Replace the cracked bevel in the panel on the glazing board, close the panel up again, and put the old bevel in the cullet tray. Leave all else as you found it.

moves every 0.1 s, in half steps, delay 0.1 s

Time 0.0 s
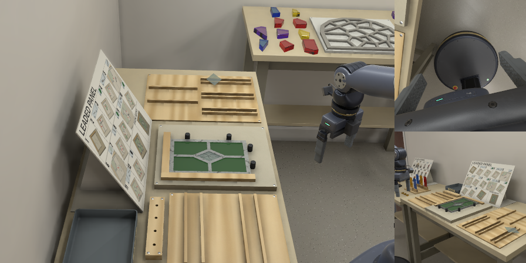C537 R593712513500600500581500559110e626614445

hold
B502498502
B507493508
B513486517
B520479525
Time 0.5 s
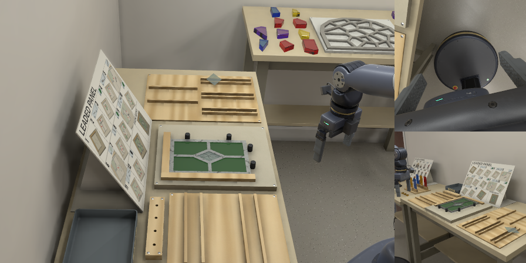C537 R592712514500600500579500561110e626614447

B526472532
B532467540
B537463545
B541459550
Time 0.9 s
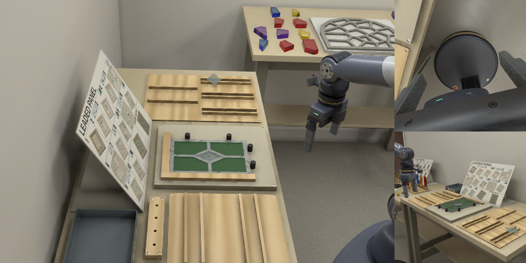C537 R586712527500600500573500569110e627614462

R500500502 B544455555
B546453557
B548452559
B548453558
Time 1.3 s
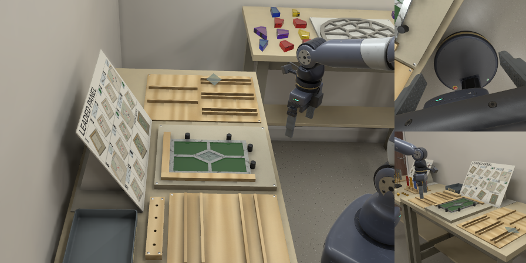C537 R574712545500600500560500580110e625614486

B548453558
B545455555
B542458551
B538461548
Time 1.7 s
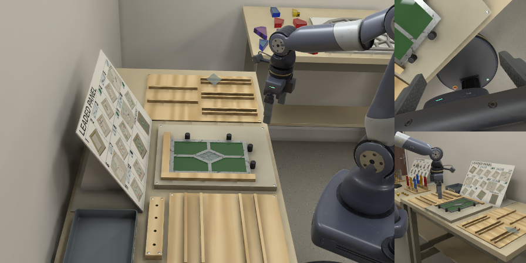C537 R557712560500600500545500589110e618614512

B533466541
B528471534
B523476528
B515483520
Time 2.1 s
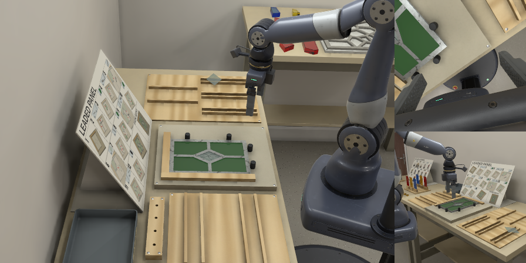C537 R545712570500600500534500594110e610614530

B508491512
hold
hold
hold
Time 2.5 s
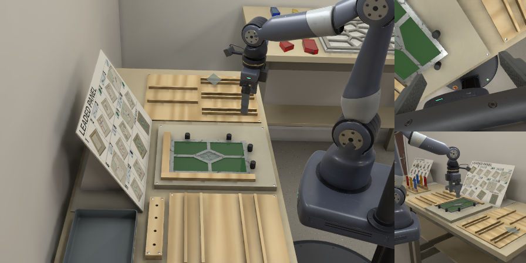C537 R542712571500600500531500595110e607614535

hold
R492506499500490500460
R484512495500480500460
R477518490500474500460
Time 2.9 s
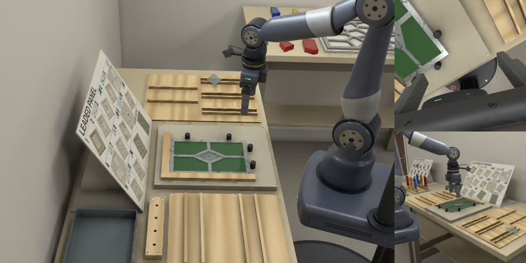C537 R541713571500600500526500596100e606614535

R473522488500468500460
R471520486500466500460
R471518486500466500460
R471520486500466500460
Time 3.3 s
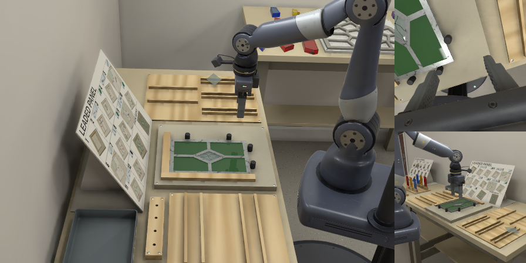C537 R534718567500600501500499600060e599615538

R471522488498466500468
R471522488498466502500
R471520490500466502500
R477516492500470500500
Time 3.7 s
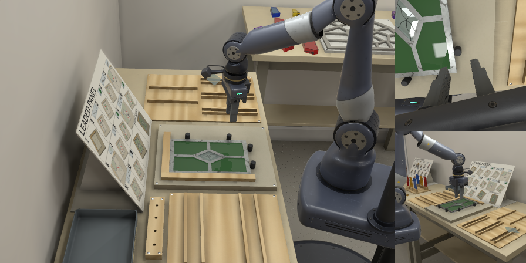C537 R528722565500600500477500597028e594616539

R483512493500478500500
R494506496500488500500
hold
hold
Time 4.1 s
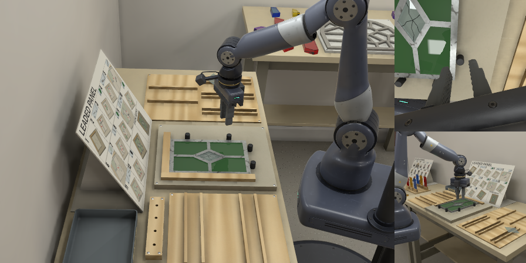C537 R525724564500600500463500593028e590617540

hold
R500500500
R502504500
R504512500
R510526499500502502500
R516542499
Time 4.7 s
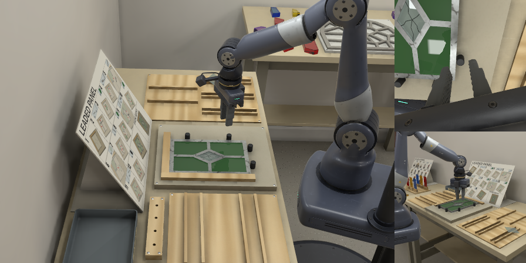C537 R525726564500600500463500593028e589618540

R516550501500502500500
R512548499
R506538500
R504524500
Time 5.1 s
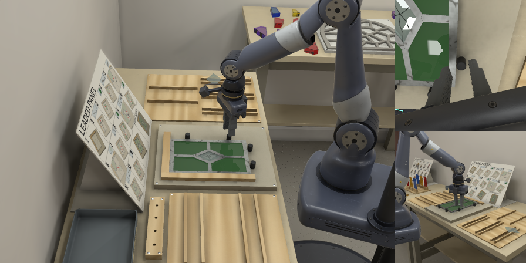C537 R528737563500600500465500594028e584619543

R502514502
R500508502
R500504502
hold
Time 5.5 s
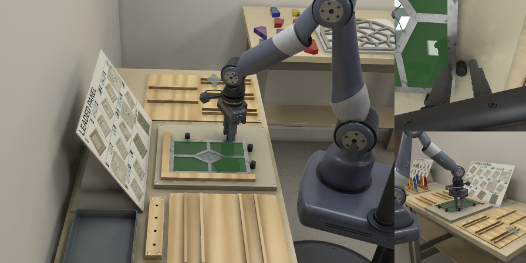C537 R528740564500600500465500594028e582620543

R502500500500500500472
hold
hold
hold
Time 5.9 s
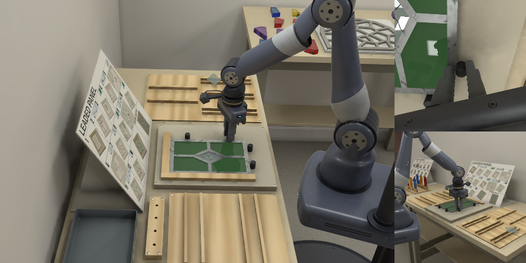C537 R528740564500600500465500594015e582620543

hold
hold
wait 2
R502488498
R502476496
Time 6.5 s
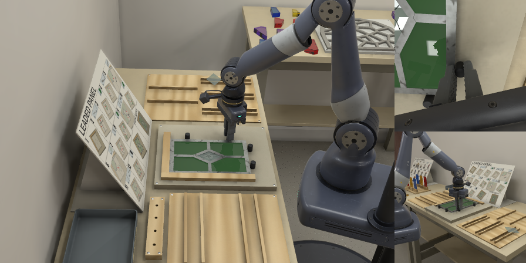C537 R528740564500600500465500594014e582620543

R500462496
R495454490
R481456467
R465466443
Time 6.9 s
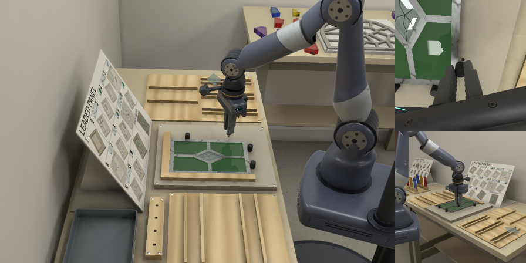C537 R526731560500600500465500594014e588618540

R452478424
R445488412
R445494410
R445496410
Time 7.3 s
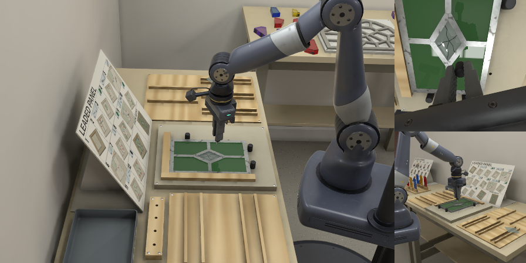C537 R516728545500600501465499594014e585619536

R447498412
R447500412
R447502412
R447502414
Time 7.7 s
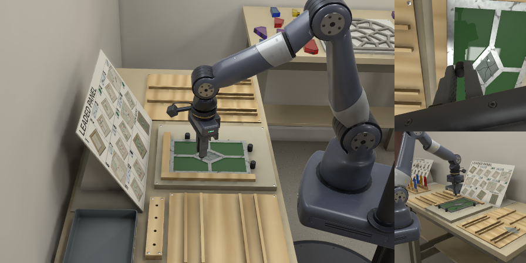C537 R504727525500600501465499594014e576622530

R445504412
R444504408
R446500408
R446496408
